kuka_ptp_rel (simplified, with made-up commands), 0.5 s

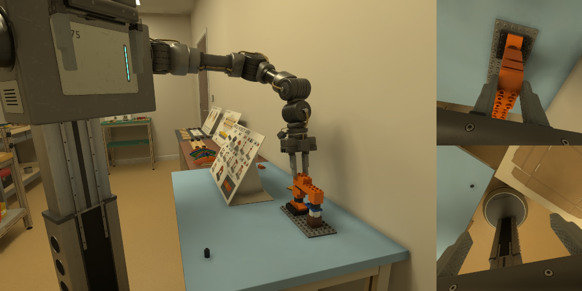R joints 142 21 -109 131 -58 37 -158, 363 -133 487, 0 0 -100, 0 -100 0, 110. L joints 85 52 -109 86 -55 1 -102, 555 409 153, 14 -14 -98, 71 70 0, 31. Torso joints 925. Camera 739 -378 439, -53 81 -23, 84 54 -3

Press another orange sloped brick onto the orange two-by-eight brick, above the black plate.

R: PTP_REL {A1 -0.15, A2 -0.22, A3 -0.17, A4 -0.49, A5 -0.10, A6 0.07, A7 -0.38}
L: PTP_REL {A1 -0.97, A2 -0.59, A3 -0.12, A4 -1.46, A5 0.85, A6 0.26, A7 -0.72}
L: GRIP(19.6)
